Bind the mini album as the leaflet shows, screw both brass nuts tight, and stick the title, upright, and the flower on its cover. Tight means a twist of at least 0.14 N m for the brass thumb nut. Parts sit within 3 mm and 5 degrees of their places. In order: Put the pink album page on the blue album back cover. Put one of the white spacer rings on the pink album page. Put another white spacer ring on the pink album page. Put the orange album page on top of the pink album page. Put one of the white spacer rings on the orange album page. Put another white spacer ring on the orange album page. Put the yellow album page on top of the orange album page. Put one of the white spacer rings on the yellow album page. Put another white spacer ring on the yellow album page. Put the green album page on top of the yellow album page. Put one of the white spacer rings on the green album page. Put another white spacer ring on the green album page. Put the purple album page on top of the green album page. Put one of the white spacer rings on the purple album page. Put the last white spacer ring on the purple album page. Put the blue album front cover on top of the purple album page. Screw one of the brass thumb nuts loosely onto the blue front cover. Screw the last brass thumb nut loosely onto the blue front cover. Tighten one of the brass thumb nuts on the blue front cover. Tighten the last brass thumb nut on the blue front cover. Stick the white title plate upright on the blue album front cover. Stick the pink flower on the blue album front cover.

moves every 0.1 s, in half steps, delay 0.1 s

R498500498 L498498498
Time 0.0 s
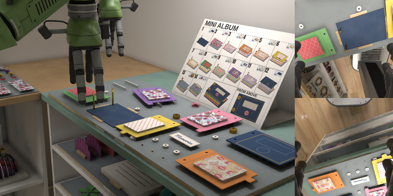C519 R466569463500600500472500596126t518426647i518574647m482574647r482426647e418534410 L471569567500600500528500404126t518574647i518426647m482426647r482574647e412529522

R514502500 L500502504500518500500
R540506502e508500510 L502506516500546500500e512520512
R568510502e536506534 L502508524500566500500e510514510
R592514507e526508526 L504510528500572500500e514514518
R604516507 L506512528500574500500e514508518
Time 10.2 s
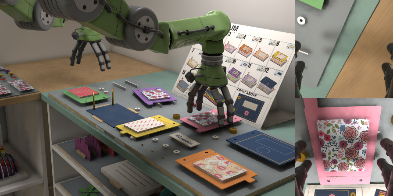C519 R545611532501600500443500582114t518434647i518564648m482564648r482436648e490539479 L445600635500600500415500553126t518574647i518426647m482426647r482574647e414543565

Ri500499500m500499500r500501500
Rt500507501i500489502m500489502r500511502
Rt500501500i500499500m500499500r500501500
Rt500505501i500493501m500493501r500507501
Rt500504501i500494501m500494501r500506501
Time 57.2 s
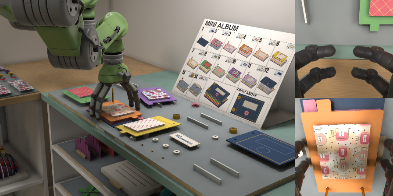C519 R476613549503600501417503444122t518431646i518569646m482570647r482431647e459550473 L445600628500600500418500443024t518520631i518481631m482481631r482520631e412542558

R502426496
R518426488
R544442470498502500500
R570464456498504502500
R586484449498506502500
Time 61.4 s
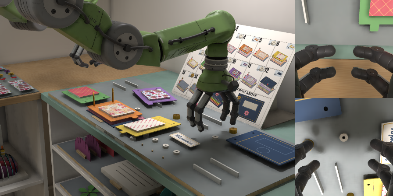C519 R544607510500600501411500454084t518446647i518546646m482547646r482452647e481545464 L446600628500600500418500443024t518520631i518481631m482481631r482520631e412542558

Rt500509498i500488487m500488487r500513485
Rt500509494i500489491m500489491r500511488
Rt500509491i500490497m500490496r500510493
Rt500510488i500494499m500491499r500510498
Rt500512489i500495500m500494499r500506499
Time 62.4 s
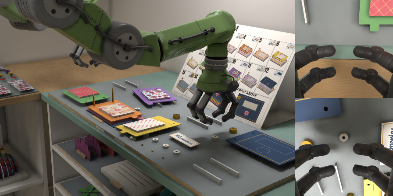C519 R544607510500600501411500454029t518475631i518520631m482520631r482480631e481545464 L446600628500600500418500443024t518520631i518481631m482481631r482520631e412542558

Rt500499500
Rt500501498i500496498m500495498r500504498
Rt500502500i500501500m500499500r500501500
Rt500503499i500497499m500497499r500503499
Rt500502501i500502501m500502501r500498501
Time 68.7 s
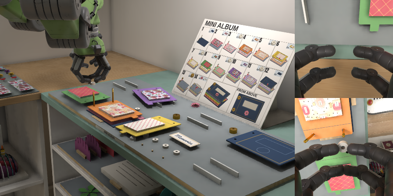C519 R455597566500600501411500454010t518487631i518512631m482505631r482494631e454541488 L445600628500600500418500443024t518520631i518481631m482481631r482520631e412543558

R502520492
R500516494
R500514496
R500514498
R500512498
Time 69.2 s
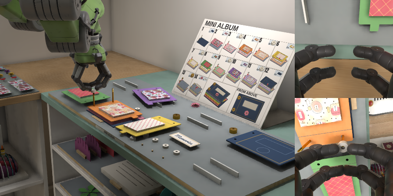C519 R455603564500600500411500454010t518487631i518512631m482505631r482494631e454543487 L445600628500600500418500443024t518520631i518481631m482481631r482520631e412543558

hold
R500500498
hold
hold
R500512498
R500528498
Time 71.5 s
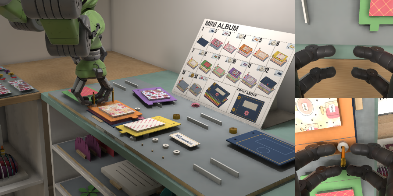C519 R455614564500600501411500454022t518481631i518518631m482514631r482486631e454545487 L445600628500600500418500443024t518520631i518481631m482481631r482520631e412543558

hold
Rt500501500
hold
R498486498
R498462498
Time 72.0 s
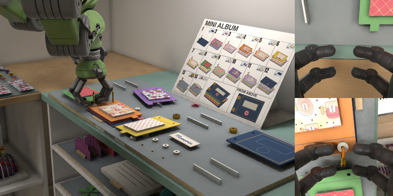C519 R455614564500600500411500454023t518481631i518519631m482520631r482481631e454545487 L445600628500600500418500443024t518520631i518481631m482481631r482520631e412543558

R502438492500498500500
R508428484498494500500
R524440464498480500500
R544466436498454500500
R559488412498436500500
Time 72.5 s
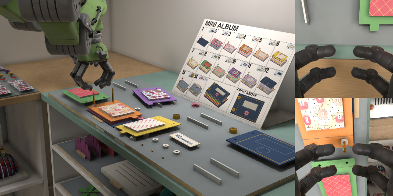C519 R459600560500600501416500445023t518481631i518519631m482520631r482481631e455544484 L445600628500600500418500443024t518520631i518481631m482481631r482520631e412543558

R567498404498430500500
R569500402500430498500
R567500402498432498500
R567500402498432498500
R567502402498430500500
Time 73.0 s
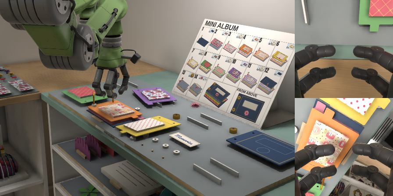C519 R476599535500600501464501407023t518481631i518519631m482520631r482481631e457547462 L445600628500600500418500443024t518520631i518481631m482481631r482520631e412543558

R569502402498430500500
R569500402498430498500
R567502400498430498500
R567504400498430498500
R567510402498436498500
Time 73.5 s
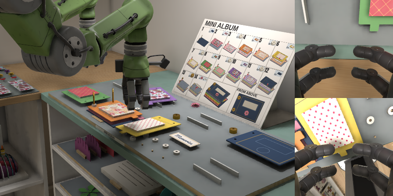C519 R493599510499600501526501404023t518481631i518519631m482520631r482481631e454545445 L445600628500600500418500443024t518520631i518481631m482481631r482520631e412543558

R565524406498446498500
R555536418498462498500
R542540438e488496494 Le500502500
R526530460
R510514480
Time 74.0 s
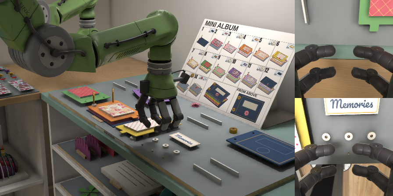C519 R507606490499600500557501418023t518481631i518519631m482520631r482481631e449543440 L445600628500600500418500443024t518520631i518481631m482481631r482520631e412543558

hold
hold
hold
R500516498
R500532500
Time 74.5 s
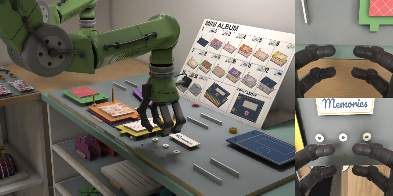C519 R508607489500600500557500418023t518481631i518519631m482520631r482481631e449543440 L445600628500600500418500443024t518520631i518481631m482481631r482520631e412543558

R498538500
R500534498
R500530498
R498526498
R498516498
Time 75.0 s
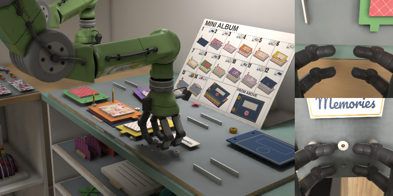C519 R508617489500600500557500418023t518481631i518519631m482520631r482481631e449546440 L446600628500600500418500443024t518520631i518481631m482481631r482520631e412543558

hold
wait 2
Rt500505500i500495500m500495500r500505500
hold
Ri500495500m500495500r500505500
Rt500503500i500495500m500495500r500506500
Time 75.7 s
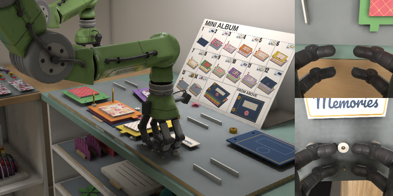C519 R508618489500600500557500418016t518484631i518516631m482517631r482484631e449546440 L445600628500600500418500443024t518520631i518481631m482481631r482520631e412543558

Rt500503500i500495500m500495500r500505500
Ri500495500m500495500r500505500
Rt500499500i500499500m500495500r500506500
Rm500495499r500506499
Ri500500499m500495500
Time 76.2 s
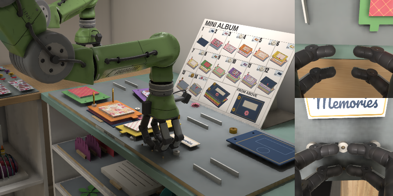C519 R508618489500600500557500418010t518486631i518512632m482510631r482491631e449546440 L445600628500600500418500443024t518520631i518481631m482481631r482520631e412543558

Rt500502499i500497499m500499499r500501499
Rt500504498i500494497m500496497r500503497
Rt500505498i500493497m500495497r500505497
Rt500506498i500492496m500494497r500506497
R498494498t500506497
R498484498
R500468498
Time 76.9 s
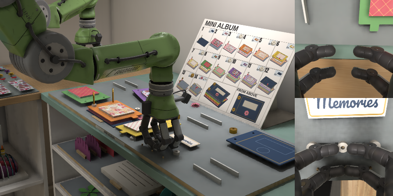C519 R508618489500600500557500418010t518486631i518512631m482506630r482495630e449546440 L445600628500600500418500443024t518520631i518481631m482481631r482520631e412543558

R500454498
R498438500
R496424502
R488428520
R472448550
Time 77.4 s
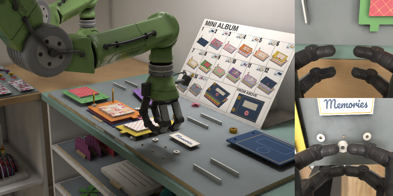C519 R508604490500600500557500418010t518486631i518512631m482507630r482495630e449542440 L445600628500600500418500443024t518520631i518481631m482481631r482520631e412543558

R457470576
R451486590
R447496594
R447500594
R447500594
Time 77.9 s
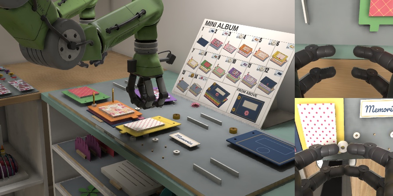C519 R498597509501600499557499418010t518486631i518512631m482507630r482495630e455541446 L446600628500600500418500443024t518520631i518481631m482481631r482520631e412543558

R445500594
R445498596
R447500596
R447500596
R447498594
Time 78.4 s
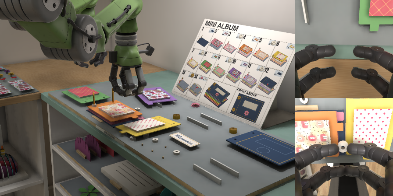C519 R484597535501600499557499418010t518486631i518512631m482507630r482495630e459541462 L445600628500600500418500443024t518520631i518481631m482481631r482520631e412543558

R447498594
R447498594
R451498588
R457498576
R472498552
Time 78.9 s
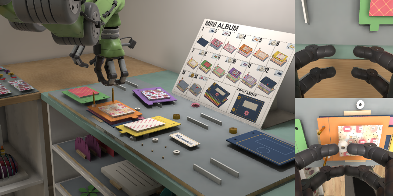C519 R470597560500600498557499418010t518486631i518512631m482507630r482495630e459537484 L445600628500600500418500443024t518520631i518481631m482481631r482520631e412543558

R488498522
hold
hold
hold
R504510502
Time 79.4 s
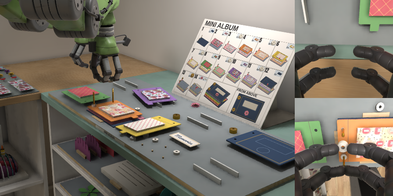C519 R467597567500600499557499418010t518486631i518512631m482507630r482495630e458535490 L445600628500600500418500443024t518520631i518481631m482481631r482520631e412543558

R510520504
R508524504
R504522500502500500500
R502516496
R500514496
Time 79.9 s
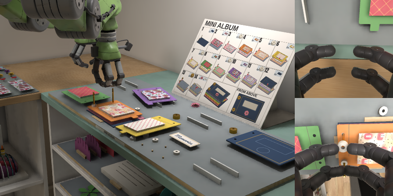C519 R468601568500600500557500418010t518486631i518512631m482507630r482495630e459536491 L445600628500600500418500443024t518520631i518481631m482481631r482520631e412543558

R500512496
R500512498
hold
R500502498
hold
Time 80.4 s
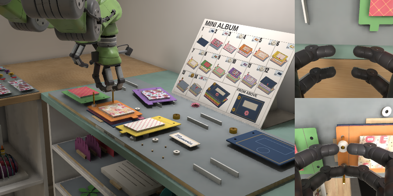C519 R469605568500600500557500418010t518486631i518512631m482507630r482495630e459537491 L445600628500600500418500443024t518520631i518481631m482481631r482520631e412543558

hold
hold
hold
R498512496
R498526498
R500536498
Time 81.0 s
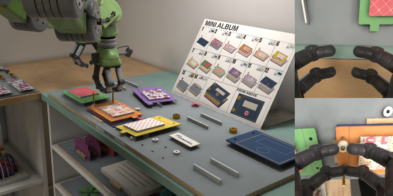C519 R468607567500600500557500418010t518486631i518512631m482507630r482495630e459538491 L445600628500600500418500443024t518520631i518481631m482481631r482520631e412543558

R500534498
R500528496
R500518498
R500510498
hold
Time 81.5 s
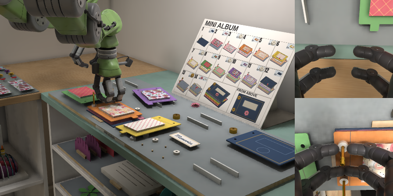C519 R468614568500600500557500418010t518486631i518512631m482507630r482495630e459539492 L445600628500600500418500443024t518520631i518481631m482481631r482520631e412543558

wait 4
Rt500504498i500494497m500496498r500504498
Rt500501499i500498499m500499499r500501499
Rt500499500i500501500m500501500r500499500
Rt500498500m500501500r500499500
Rt500498500i500503500m500502500r500498500
Rt500495500i500505500m500508500r500492500
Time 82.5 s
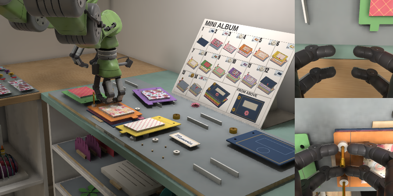C519 R468615568500600500557500418012t518485631i518513631m482508630r482493630e459539492 L445600628500600500418500443024t518520631i518481631m482481631r482520631e412543558

Rt500494499i500507499m500511500r500488500
Rt500496499
Rt500499500
Ri500501500
hold
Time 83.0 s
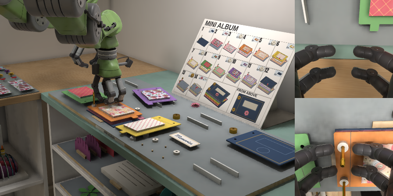C519 R468615568500600500557500418024t518480631i518520630m482519630r482481630e459539492 L445600628500600500418500443024t518520631i518481631m482481631r482520631e412543558

Rr500499500
R500494496
R498474496
R500450496 L502498492500502500500
R504432492 L514498468500512500500
R510430478498504500500 L528498442500526500500
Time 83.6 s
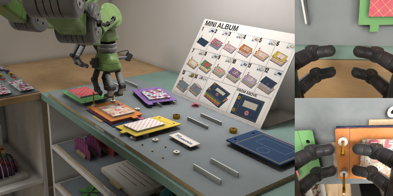C519 R469608567500600501557500418023t518480631i518520631m482519630r482481630e459539491 L446600627500600500417500444024t518520631i518481631m482481631r482520631e412543558

R528450448498522500500 L539496418500536500500
R547478418500538500500 L547496404500542498500
R555496402500546500500 L549498400498544498500
R557500400498546500500 L551498400498546498500
R557502402498546502500 L549498402498546498500
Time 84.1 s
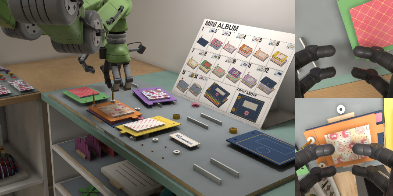C519 R478599550500600501533501406023t518480631i518520631m482519630r482481630e460541477 L457600605501600500403501476024t518520631i518481631m482481631r482520631e411546545

R557502404498544500500 L549500402498546500500
R557502402496544500500 L549500402498546498500
R555502402496546500500 L549500402498544498500
R557502400498546500500 L549498402498544498500e498510476
R557502400498544500500e484500444 L551498402498546498500e502510488
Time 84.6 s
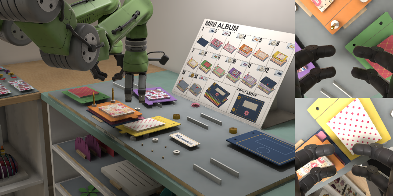C519 R493599525499600501493501400023t518480631i518520631m482519630r482481630e460546458 L470600579501600499402502518024t518520631i518481631m482481631r482520631e409548534

R557502402498544498500 L549500402498546498500
R557500402498544498500 L551498402498544498500
R555504400498546500500 L549500402498544498500
R555502402498546500500 L549498402498546496500
R557502402496544500500 L549498402498546496500
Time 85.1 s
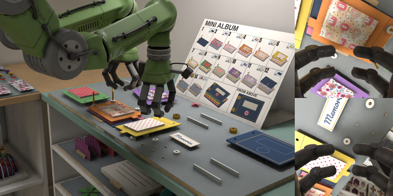C519 R508600500499600502454501411023t518480631i518520631m482519630r482481630e455546445 L483599554502600498417502556024t518520631i518481631m482481631r482520631e410549529

R555502404496544498500 L549498404498544496500
R549502414498540498500 L549502404498540498500
R540502428498532498500 L547504408498534498500
R522500456498520500500 L539504424498520498500
R506500484 L526504444
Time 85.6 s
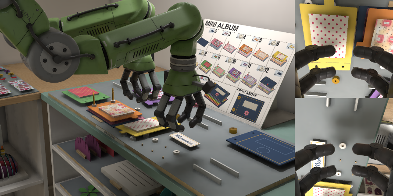C519 R521600478500600501427501432023t518480631i518520631m482519630r482481630e452546443 L496600529503600497442504582024t518520631i518481631m482481631r482520631e417548526

L512504470
L502500490
hold
L498498502
hold
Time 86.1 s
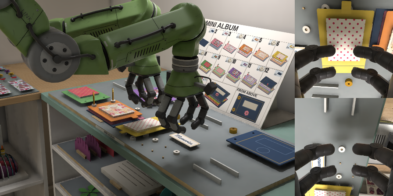C519 R521600478500600500426500433023t518480631i518520631m482519630r482481630e453546443 L499601523503600496443505582024t518520631i518481631m482481631r482520631e420548524

hold
hold
R498498502 L498500502
hold
hold
hold
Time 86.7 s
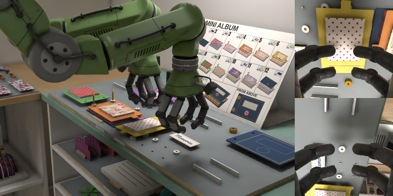C519 R521600478500600500426500433023t518480631i518520631m482519630r482481630e453546443 L499601523503600496443505582024t518520631i518481631m482481631r482520631e420548524

Lt500502502i500498502m500498502r500502502
Lt500513511i500487511m500487511r500513511
Lt500530517i500467517m500467517r500533517
Lt500542514i500457514m500457514r500542514
Lt500537506i500462506m500462506r500538506
Lt500526499i500474499m500474499r500526499
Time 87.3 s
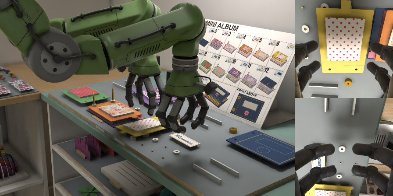C519 R521600478500600500426500433023t518480631i518520631m482519630r482481630e453546443 L499601523503600496443505582094t518555649i518445649m482445648r482555648e420548524

hold
hold
hold
L498516500498500498500t500490500i500505500m500506500r500494500
L498534502494502496500t500486500i500511500m500512500r500488500
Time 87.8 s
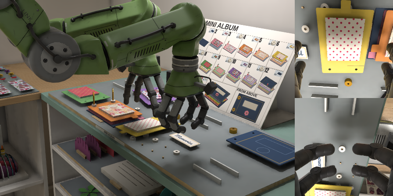C519 R521600478500600500426500433023t518480631i518520631m482519630r482481630e453546443 L499601523504600496443505582126t518573647i518427647m482427647r482573647e420548524

L498540502494502496500i500511500m500512500r500488500
L500534500t500493499i500510499m500511499r500489499
L500532500498500498500t500495500i500510500m500511500r500489500
L498528498t500496500i500510500m500504500r500496500
L498516498t500495500i500504500m500505500r500495500
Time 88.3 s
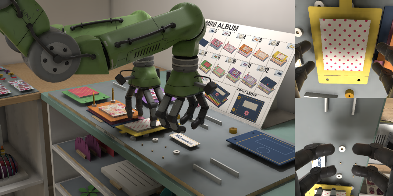C519 R521600478500600500426500433023t518480631i518520631m482519630r482481630e453546443 L499611523505600492444509582098t518557647i518443647m482445647r482555647e419551525

Lt500495500i500503500m500503500r500497500
Lt500502500i500503500m500505500r500495500
Lt500497501i500512500m500512500r500488500
Lt500501500i500501500m500501500r500499500
Lt500497500i500502500m500502500r500497500
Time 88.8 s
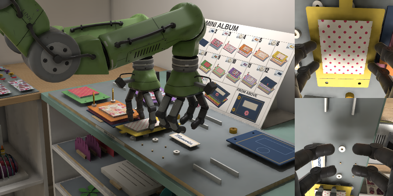C519 R521600478500600500426500433023t518480631i518520631m482519630r482481630e453546443 L499612523506600492444509582085t518553647i518453647m482453647r482547647e419551525

Li500501499m500502500r500498500
Lt500493500i500509500m500509500r500491500
Lt500488500i500511500m500512500r500488500
Lt500487500i500512500m500512500r500488500
Lt500490500i500499500m500499500r500501500
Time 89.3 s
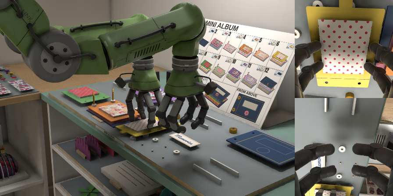C519 R521600478500600500426500433023t518480631i518520631m482519630r482481630e453546443 L499612523506600492444509582070t518544647i518459647m482459647r482542647e419551525

Lt500503500i500501500m500501500r500499500
Lt500501499i500506499m500508499r500493499
Lt500501499i500509499m500511499
Lt500498499m500509499
Lt500498500i500507499
